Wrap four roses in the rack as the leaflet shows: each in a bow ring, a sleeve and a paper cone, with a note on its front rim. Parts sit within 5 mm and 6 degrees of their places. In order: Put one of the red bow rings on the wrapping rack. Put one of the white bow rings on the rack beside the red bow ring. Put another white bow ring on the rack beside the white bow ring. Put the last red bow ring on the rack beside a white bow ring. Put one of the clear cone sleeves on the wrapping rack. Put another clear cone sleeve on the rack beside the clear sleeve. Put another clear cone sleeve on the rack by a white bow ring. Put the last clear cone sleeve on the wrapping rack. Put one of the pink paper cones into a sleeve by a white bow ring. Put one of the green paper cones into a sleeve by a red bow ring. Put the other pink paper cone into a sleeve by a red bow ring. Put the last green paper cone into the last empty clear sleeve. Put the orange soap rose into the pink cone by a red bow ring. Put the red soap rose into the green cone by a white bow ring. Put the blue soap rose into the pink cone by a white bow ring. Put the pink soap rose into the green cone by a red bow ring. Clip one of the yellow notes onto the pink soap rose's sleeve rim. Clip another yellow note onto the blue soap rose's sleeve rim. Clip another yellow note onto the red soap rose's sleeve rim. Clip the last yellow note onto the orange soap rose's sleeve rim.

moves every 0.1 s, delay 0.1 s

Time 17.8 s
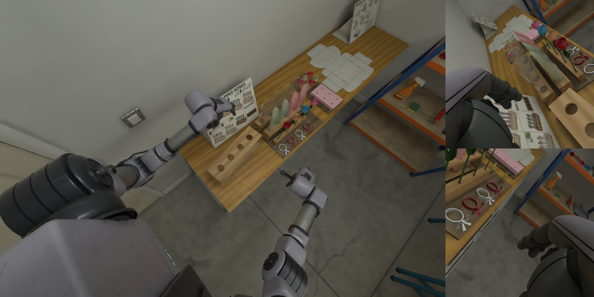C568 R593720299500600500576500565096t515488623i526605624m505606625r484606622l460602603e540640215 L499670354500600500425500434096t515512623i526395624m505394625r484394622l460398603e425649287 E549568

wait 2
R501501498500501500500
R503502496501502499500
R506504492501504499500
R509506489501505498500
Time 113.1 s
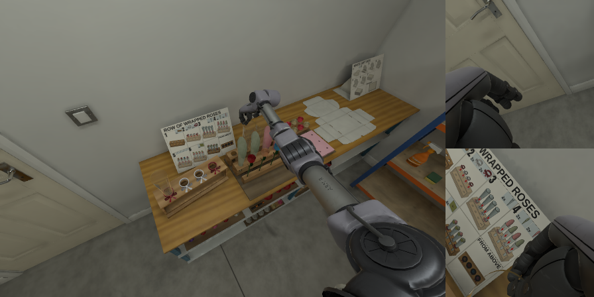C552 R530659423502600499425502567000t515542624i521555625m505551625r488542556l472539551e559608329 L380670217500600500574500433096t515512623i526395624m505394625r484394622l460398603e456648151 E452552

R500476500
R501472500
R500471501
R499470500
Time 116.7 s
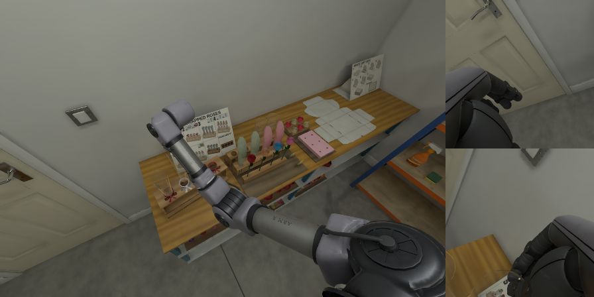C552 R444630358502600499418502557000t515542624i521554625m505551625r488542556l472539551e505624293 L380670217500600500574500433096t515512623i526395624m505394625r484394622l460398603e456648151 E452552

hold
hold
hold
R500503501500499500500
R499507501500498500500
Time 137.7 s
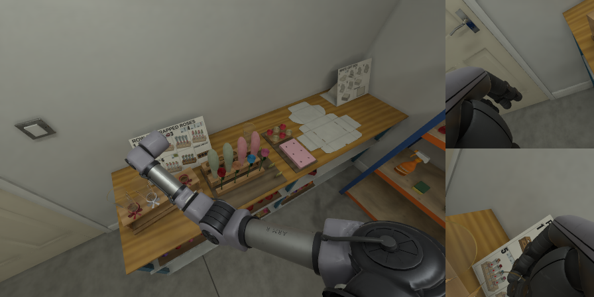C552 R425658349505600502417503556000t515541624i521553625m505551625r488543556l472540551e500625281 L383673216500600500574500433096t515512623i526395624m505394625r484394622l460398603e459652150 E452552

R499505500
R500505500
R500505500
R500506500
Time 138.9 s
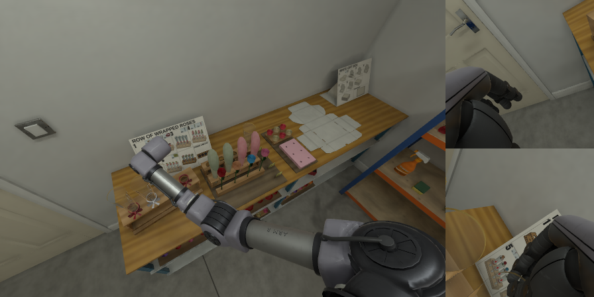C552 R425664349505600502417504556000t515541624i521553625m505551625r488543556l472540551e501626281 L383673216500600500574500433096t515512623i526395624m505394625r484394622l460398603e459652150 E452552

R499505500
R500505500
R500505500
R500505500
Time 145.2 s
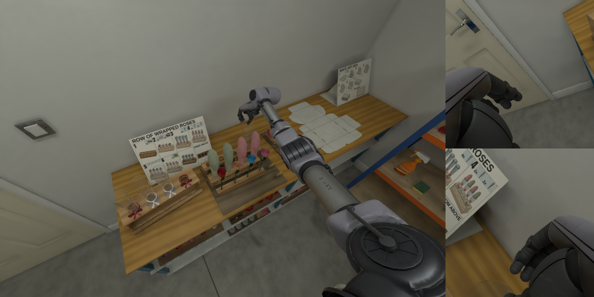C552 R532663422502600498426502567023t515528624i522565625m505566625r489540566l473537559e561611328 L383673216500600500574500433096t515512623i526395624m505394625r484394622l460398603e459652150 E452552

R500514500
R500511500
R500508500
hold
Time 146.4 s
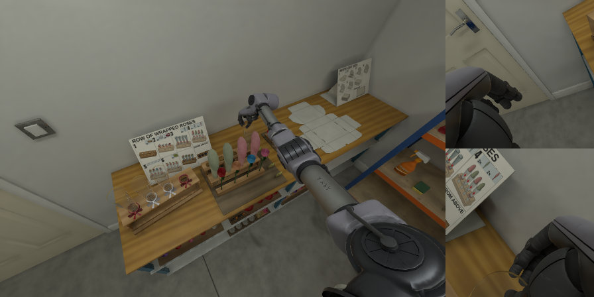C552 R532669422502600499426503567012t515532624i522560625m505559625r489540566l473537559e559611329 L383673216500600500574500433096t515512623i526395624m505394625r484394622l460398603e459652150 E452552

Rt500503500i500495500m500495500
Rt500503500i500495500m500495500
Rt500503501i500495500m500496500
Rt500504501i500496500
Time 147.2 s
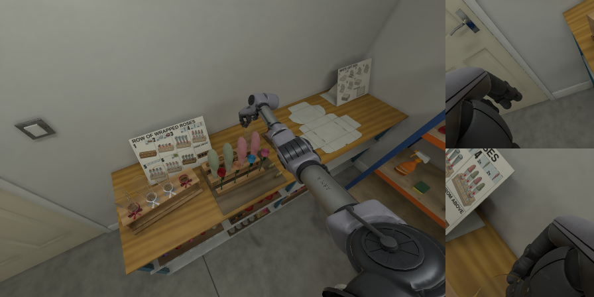C552 R532669422502600499426503567000t515539625i521552625m505551625r489540566l473537559e559611329 L383673216500600500574500433096t515512623i526395624m505394625r484394622l460398603e459652150 E452552

Ri500495498
Rt501508497i500495498m500496498r500500497l500500497
Rt501508498r500500497
Rl500500498
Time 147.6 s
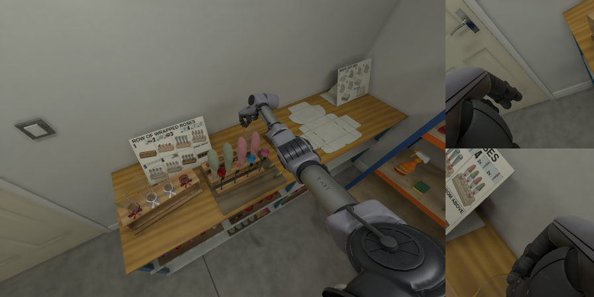C552 R532669422502600499426503567000t515539624i521551625m505550625r489540561l473537555e559611329 L383673216500600500574500433096t515512623i526395624m505394625r484394622l460398603e459652150 E452552

Rr500500497l500501498
hold
hold
R500496500r500501499l500501499
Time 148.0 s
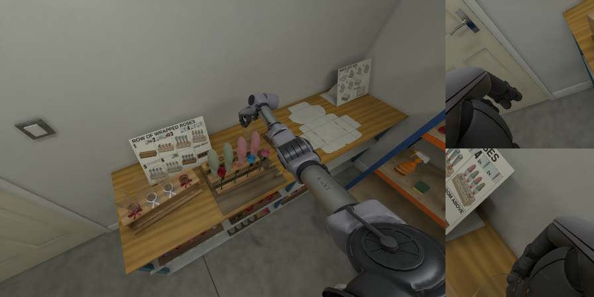C552 R532669422502600499426503567000t515540625i521552625m505550625r489540559l473538554e559611329 L383673216500600500574500433096t515512623i526395624m505394625r484394622l460398603e459652150 E452552

R500493500
R501489500
R500486500r500501499l500501499
R500484500
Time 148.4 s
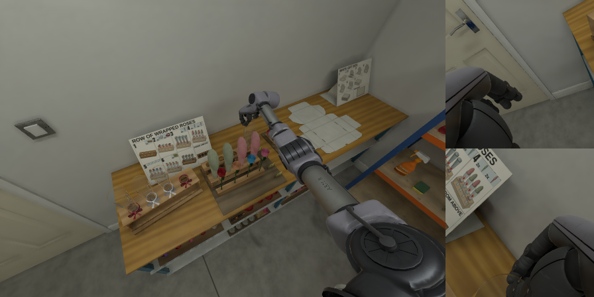C552 R532666422502600499426502567000t515540625i521552625m505550625r488541558l472539553e560612328 L383673216500600500574500433096t515512623i526395624m505394625r484394622l460398603e459652150 E452552

R500482500
R501478500
R501475500
R500472500
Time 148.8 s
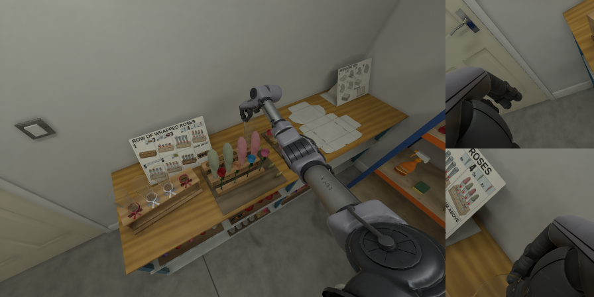C552 R532657422502600499426503567000t515540625i521552625m505550625r488542557l472540552e563612328 L383673216500600500574500433096t515512623i526395624m505394625r484394622l460398603e459652150 E452552

R499471500
R499470500
R498471498
R490475495
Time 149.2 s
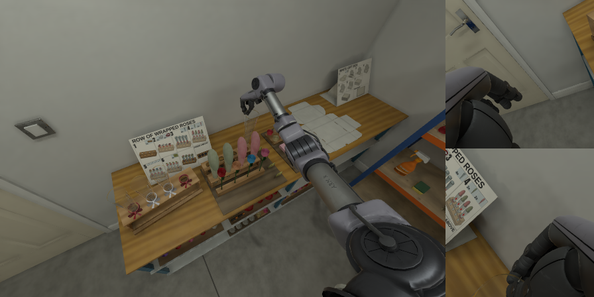C552 R532645422502600499426502567000t515540625i521552625m505550625r488542557l472540552e565609329 L383673216500600500574500433096t515512623i526395624m505394625r484394622l460398603e459652150 E452552

R481478491500499500500
R473484487
R471488485500499500500
R469491484t501509497
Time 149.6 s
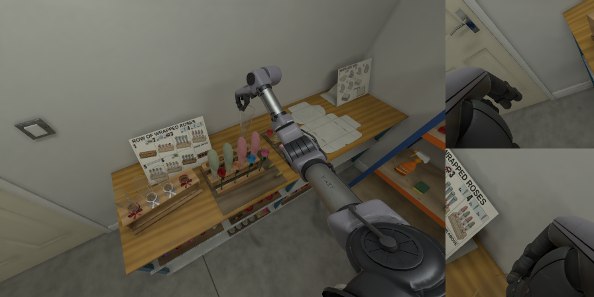C552 R523636417502600499425502566000t515540625i521552625m505550625r488542557l472540552e563610329 L383673216500600500574500433096t515512623i526395624m505394625r484394622l460398603e459652150 E452552

R468493484499498500500t501510497i500494498m500495498r500501499l500500499
R467495483
R466496482
R465498481500498500500t501510496
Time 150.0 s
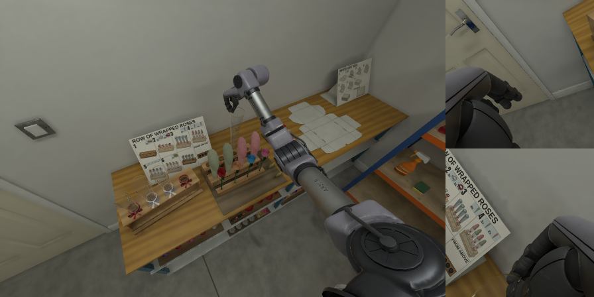C552 R508633409502600499424503565000t515540625i521551625m505549625r488543556l472540551e554614327 L383673216500600500574500433096t515512623i526395624m505394625r484394622l460398603e459652150 E452552

R465500481
R466500481500498500500
R465499480
R464500480500499500500
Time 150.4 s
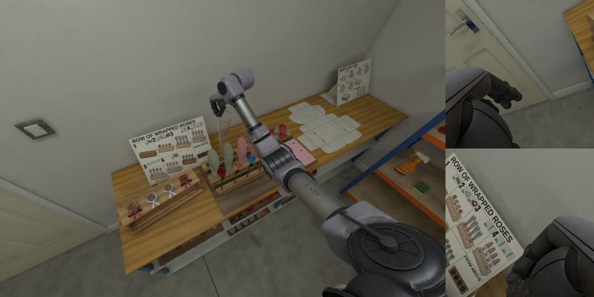C552 R495633402502600499422502563000t515540624i521551625m505549625r488543556l472540551e547617324 L383673216500600500574500433096t515512623i526395624m505394625r484394622l460398603e459652150 E452552

R464501481500498500500
R464501481
R465500481499499500500
R465500480499498500500
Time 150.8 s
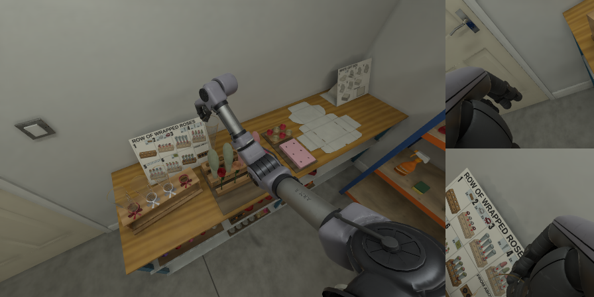C552 R477633393502600499421503561000t515540624i521551625m505549625r488543556l472540551e532620317 L383673216500600500574500433096t515512623i526395624m505394625r484394622l460398603e459652150 E452552

R466500479500498500500
R467501476
R468501475500499500500
R470501473500498500500
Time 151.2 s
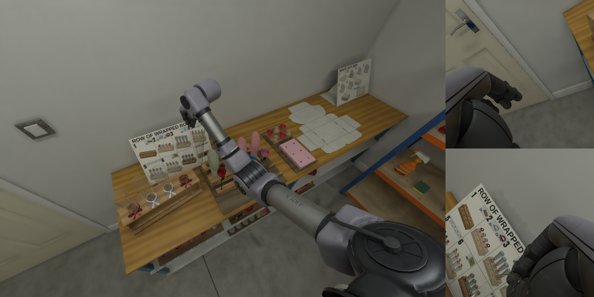C552 R465633384502600499420503560000t515540624i521551625m505549625r488543556l472540551e524621313 L383673216500600500574500433096t515512623i526395624m505394625r484394622l460398603e459652150 E452552

R472500472
R474501473500499500500
R476501475500498500500
R480501478
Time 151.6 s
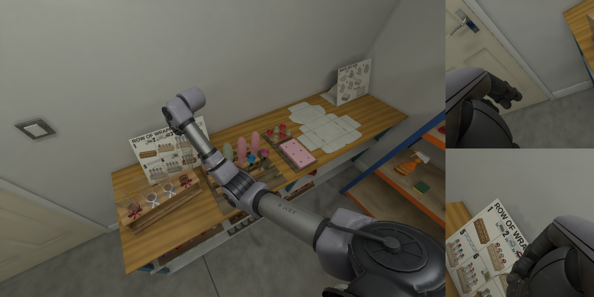C552 R453633373502600499419502558000t515540624i521551625m505549625r488543556l472540551e515622304 L383673216500600500574500433096t515512623i526395624m505394625r484394622l460398603e459652150 E452552

R483501481
R486501484
R488500487500499500500
R491500491
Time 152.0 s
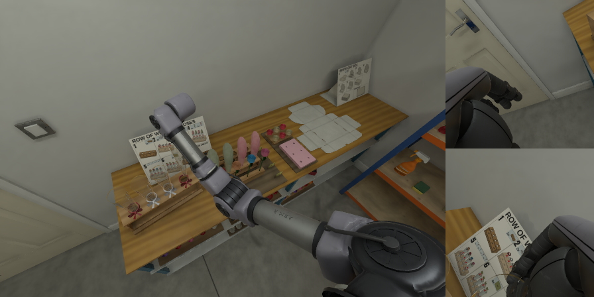C552 R445634364502600499418502557000t515540624i521551625m505549625r488543556l472540551e508623297 L383673216500600500574500433096t515512623i526395624m505394625r484394622l460398603e459652150 E452552

R494500494
R496500497
hold
hold
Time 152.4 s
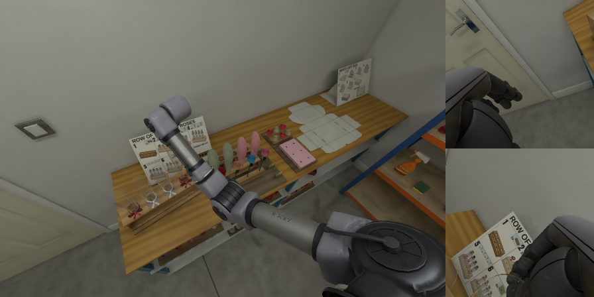C552 R444634362502600499417502556000t515540624i521551625m505549625r488543556l472540551e507623295 L383673216500600500574500433096t515512623i526395624m505394625r484394622l460398603e459652150 E452552

hold
R500503500
R500507500500501499500
R499512500500502498500
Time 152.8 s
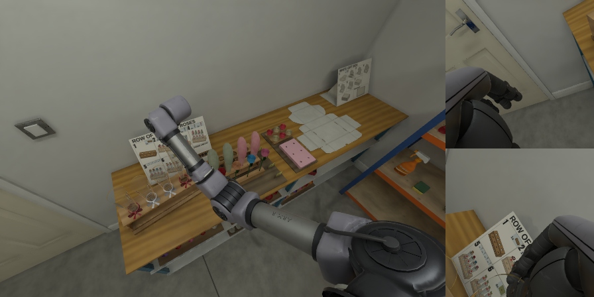C552 R444635362503600499418503557000t515540624i521551625m505549625r488543556l472540551e507623295 L383673216500600500574500433096t515512623i526395624m505394625r484394622l460398603e459652150 E452552

R498514500500502498500
R499516500500502498500
R499518500
R500521499
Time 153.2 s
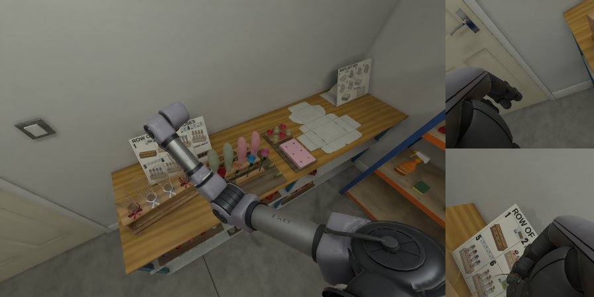C552 R443641363505600499419505559000t515540624i521551625m505549625r488543556l472540551e507624294 L383673216500600500574500433096t515512623i526395624m505394625r484394622l460398603e459652150 E452552

R500522499
R500521500
R500521500
R500520500
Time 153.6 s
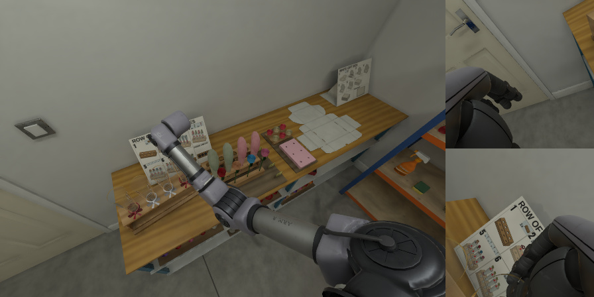C552 R443651362505600499419505559000t515540624i521551625m505549625r488543556l472540551e509628292 L383673216500600500574500433096t515512623i526395624m505394625r484394622l460398603e459652150 E452552

R500518500
R500514500
R500509500
R500505500
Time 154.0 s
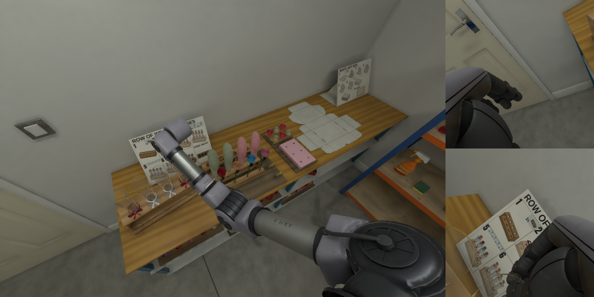C552 R443657362505600499419505559000t515540624i521551625m505549625r488543556l472540551e510630291 L383673216500600500574500433096t515512623i526395624m505394625r484394622l460398603e459652150 E452552

hold
hold
hold
R500501500
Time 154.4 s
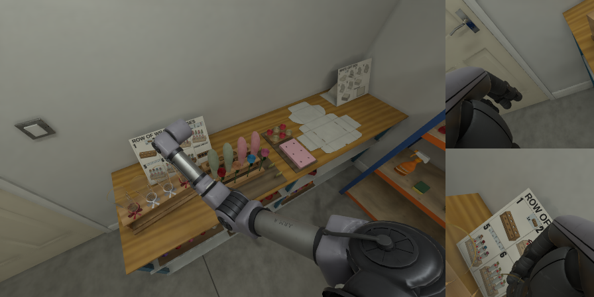C552 R443658362505600499419505559000t515540624i521551625m505549625r488543556l472540551e510630290 L383673216500600500574500433096t515512623i526395624m505394625r484394622l460398603e459652150 E452552

R500503500
R500504500
R500505500
R500505501
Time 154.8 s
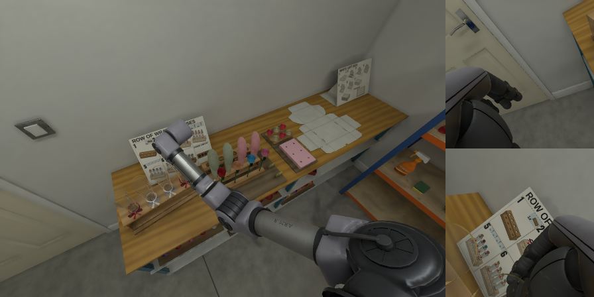C552 R443659362505600499419505559000t515540624i521551625m505549625r488543556l472540551e510630290 L383673216500600500574500433096t515512623i526395624m505394625r484394622l460398603e459652150 E452552

R500505501
R500505500
R500506500
R500506500
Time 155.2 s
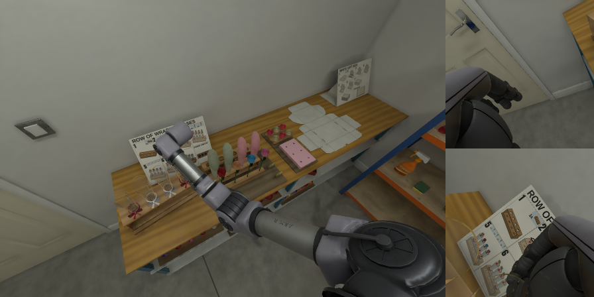C552 R443661362505600499419505559000t515540624i521551625m505549625r488543556l472540551e511631290 L383673216500600500574500433096t515512623i526395624m505394625r484394622l460398603e459652150 E452552

R500505500
R501505500
R501506500
R500506500
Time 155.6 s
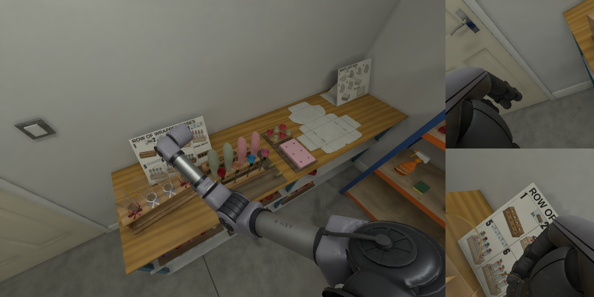C552 R443664363505600499419505559000t515540624i521551625m505549625r488543556l472540551e511631290 L383673216500600500574500433096t515512623i526395624m505394625r484394622l460398603e459652150 E452552

R500506500
R500505500
R500505500
R500505500
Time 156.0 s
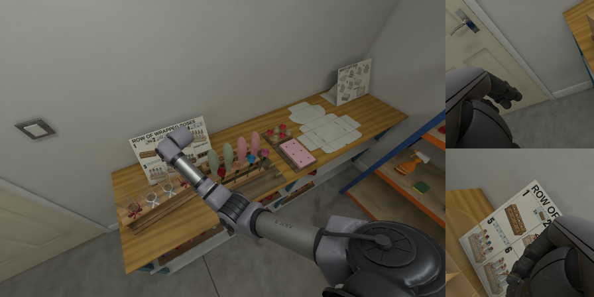C552 R443666362505600499419505559000t515540624i521551625m505549625r488543556l472540551e512632290 L383673216500600500574500433096t515512623i526395624m505394625r484394622l460398603e459652150 E452552

R500505500
R500500500
R501499499
hold
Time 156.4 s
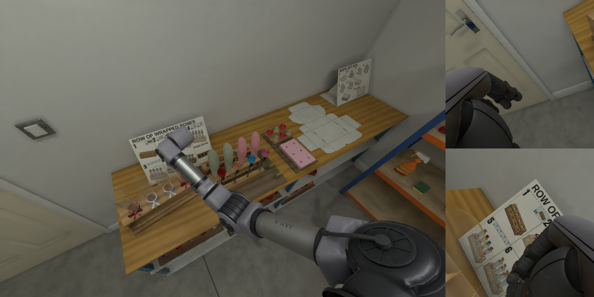C552 R443667363505600499419505559000t515540624i521551625m505549625r488543556l472540551e512632290 L383673216500600500574500433096t515512623i526395624m505394625r484394622l460398603e459652150 E452552

hold
Rt501509497m500495497
hold
Rt501506498i500496498m500497498
Rt500502500i500499500m500499500
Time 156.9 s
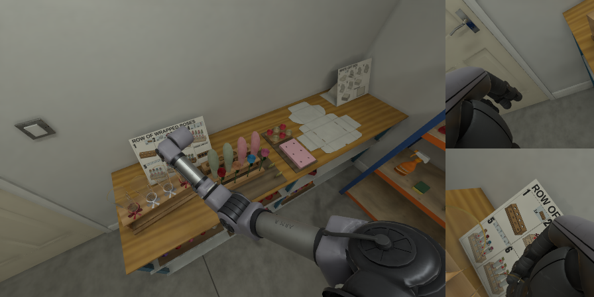C552 R443667363505600499419505559000t515540624i521551625m505549625r488543556l472540551e512632290 L383673216500600500574500433096t515512623i526395624m505394625r484394622l460398603e459652150 E452552

Rt500500499i500501500m500501500
Rt500500499i500501500m500501500
Rt500499500i500501500m500501500
Rt500499500i500501500m500501500
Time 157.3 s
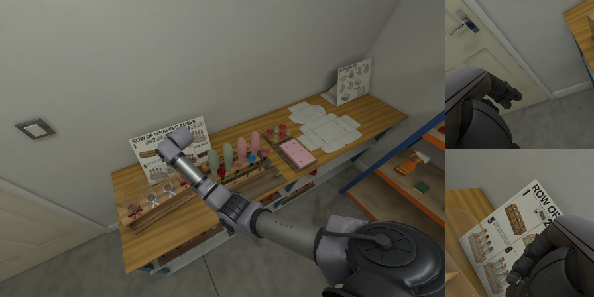C552 R443667362505600499419505559000t515538624i521552625m505550625r488543556l472540551e512632290 L383673216500600500574500433096t515512623i526395624m505394625r484394622l460398603e459652150 E452552

Rt500496500i500504500m500504500
Rt500493500i501508500m500510500r500498504l500499503
Rt500490500i501511500m500513500r500499505l501498505
Ri501509500m500511500r500499505l501498506
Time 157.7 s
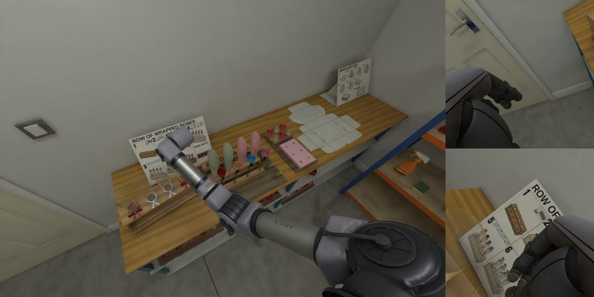C552 R443667363505600499419505559007t515534624i521556625m505555625r488542557l472540552e512632290 L383673216500600500574500433096t515512623i526395624m505394625r484394622l460398603e459652150 E452552

Rt500497500r500499505l500499505
Rr500499504
Ri500501500r500499503
Rl500500501
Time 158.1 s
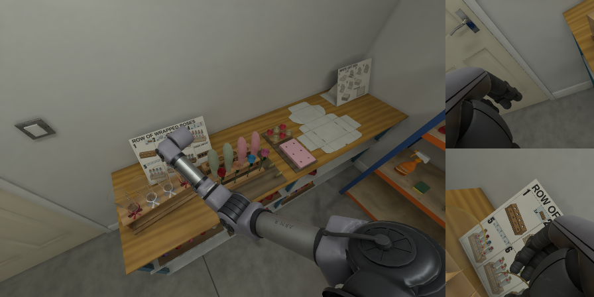C552 R443667363505600499419505559023t515527624i522565625m505566625r489541564l473538559e512632290 L383673216500600500574500433096t515512623i526395624m505394625r484394622l460398603e459652150 E452552

R500499500r500500501
R500495500
R500490500
R500485500
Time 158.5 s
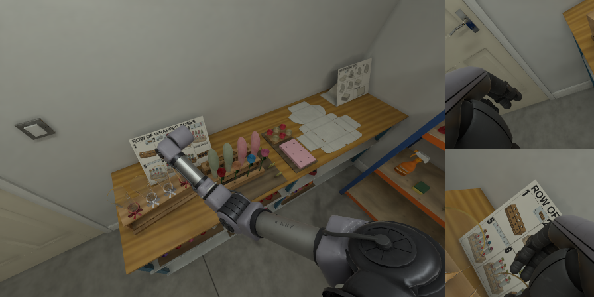C552 R443665362505600499419505559023t515528624i522566625m505566625r489540566l473538559e512632290 L383673216500600500574500433096t515512623i526395624m505394625r484394622l460398603e459652150 E452552

R500482500
R500482500
R501482501
R504480502
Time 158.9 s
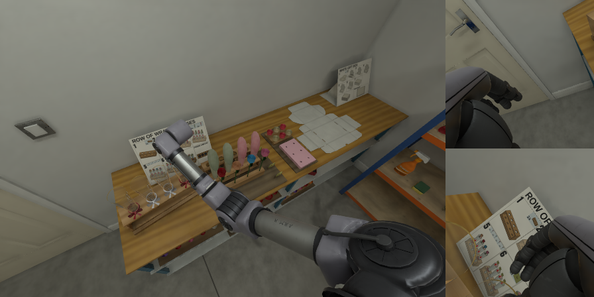C552 R443658362505600499419505559023t515528624i522566625m505566625r489540566l473538559e511630290 L383673216500600500574500433096t515512623i526395624m505394625r484394622l460398603e459652150 E452552

R511480505500501500500
R523487510500502500500
R534495514500503500500
R540499516500503500500
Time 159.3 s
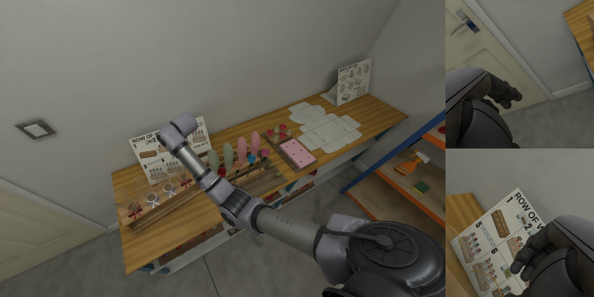C552 R453651366505600499421504561023t515528624i522566625m505566625r489540566l473538559e516632294 L383673216500600500574500433096t515512623i526395624m505394625r484394622l460398603e459652150 E452552

R543500517500504500500
R545500519500504500500
R545500519499504500500
R545500519499504501500
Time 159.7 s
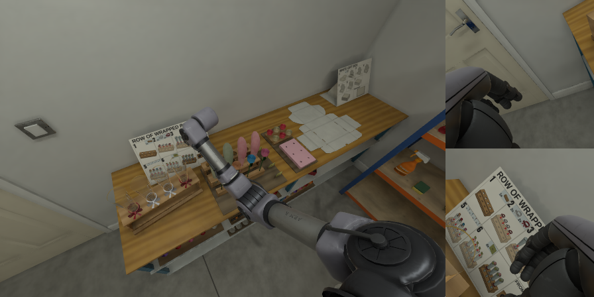C552 R469651373505600499424504565023t515528624i522566625m505566625r489540566l473538559e526635299 L383673216500600500574500433096t515512623i526395624m505394625r484394622l460398603e459651150 E452552

R545500518500504501500
R545500518500503500500
R544500518500504500500
R544500519500504501500
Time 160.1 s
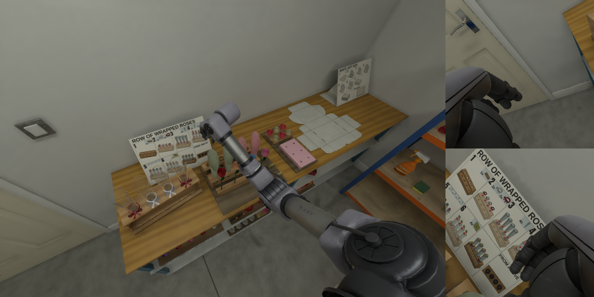C552 R488651381504600499428504569023t515528624i522566625m505566625r489540566l473538559e545637306 L383673216500600500574500433096t515512623i526395624m505394625r484394622l460398603e459651150 E452552

R545500519499504501500
R545500519499504500500
R544500519500504500500
R545500519500504501500
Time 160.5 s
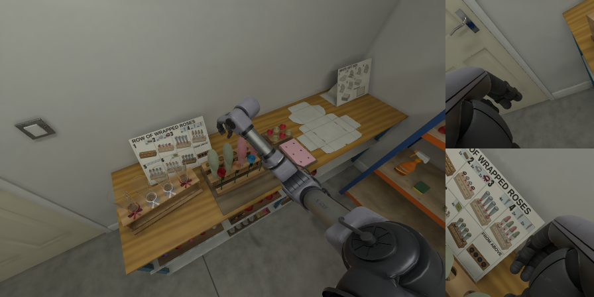C552 R507651389503600498432504573023t515528624i522566625m505566625r489540566l473538559e565633312 L383673216500600500574500433096t515512623i526395624m505394625r484394622l460398603e459651150 E452552

R545500518500504501500
R545500518500504501500
R545500518500504501500
R543500518500503500500
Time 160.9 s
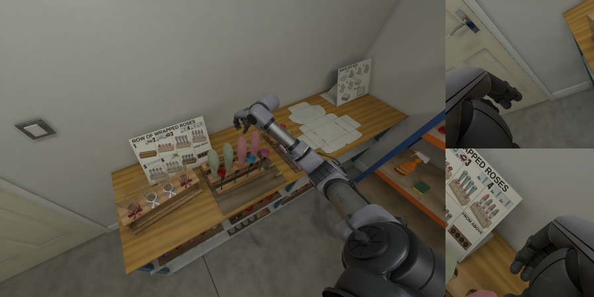C552 R527651397502600498436503577023t515528624i522566625m505566625r489540566l473538559e586624316 L383673216500600500574500433096t515512623i526395624m505394625r484394622l460398603e459651150 E452552

R537502516500503500500
R530510512500503501500
R521517508
R511519504
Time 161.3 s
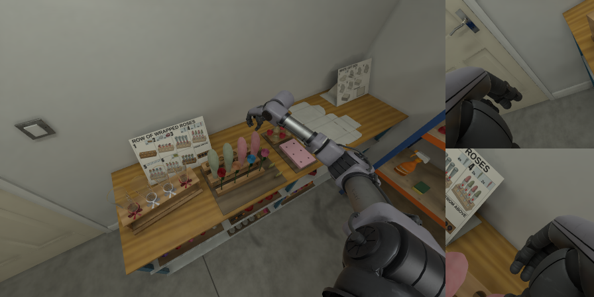C552 R541654403501600497440503580023t515528624i522566625m505566625r489540566l473538559e599614317 L383673216500600500574500433096t515512623i526395624m505394625r484394622l460398603e459652150 E452552

R504518502
R501517500
R500515500
R500512500
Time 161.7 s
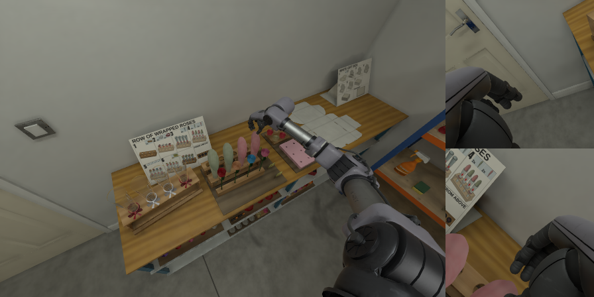C552 R543661404501600497440502580023t515528624i522566625m505566625r489540566l473538559e599616316 L383673216500600500574500433096t515512623i526395624m505394625r484394622l460398603e459652150 E452552

R500509500
R500505500
hold
hold
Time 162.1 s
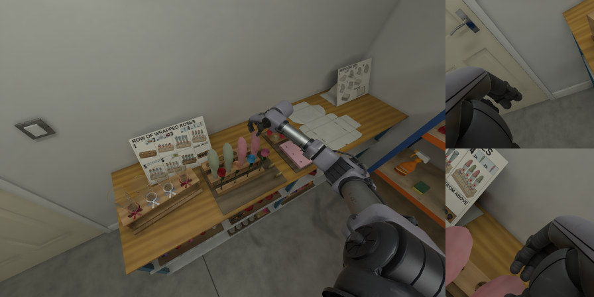C552 R543664404501600498440502580023t515528624i522566625m505566625r489540566l473538559e597618315 L383673216500600500574500433096t515512623i526395624m505394625r484394622l460398603e459652150 E452552

R499500501
R498500502t500504500i500496500m500496500
Rm500495500
Rt500504500i500495500m500495500
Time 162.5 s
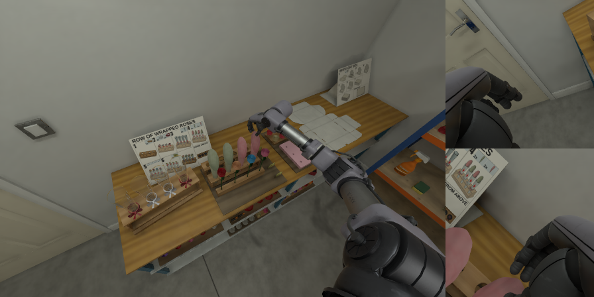C552 R543664404501600498440502580017t515530624i522563625m505563625r489540566l473538559e596619315 L383673216500600500574500433096t515512623i526395624m505394625r484394622l460398603e459652150 E452552

Rt500504500i500495500m500495500
Ri500495500m500495500
Rt500504500i500495500m500495500
Rt500504500i500495500m500495500
